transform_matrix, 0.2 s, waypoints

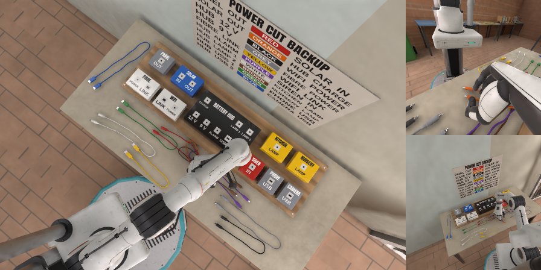R 496 22 23, -27 -39 -88, -83 56 1, 9, tips 25 45 154, 25 89 156, 9 62 106, -15 57 94, -30 56 85. Base. Camera 529 49 1277, 7 13 -99, 86 -51 0
matrix: -0.493 -0.826 -0.272 0.496 -0.730 0.563 -0.387 0.022 0.473 0.008 -0.881 0.023; gripper: 0.009; thumb: 0.025 0.045 0.154; index: 0.025 0.089 0.156; middle: 0.009 0.062 0.106; ring: -0.015 0.057 0.094; little: -0.030 0.056 0.085
base: 0.000 0.000 0.000

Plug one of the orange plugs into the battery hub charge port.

matrix: -0.478 -0.846 -0.237 0.495 -0.759 0.534 -0.373 0.020 0.442 0.001 -0.897 0.015
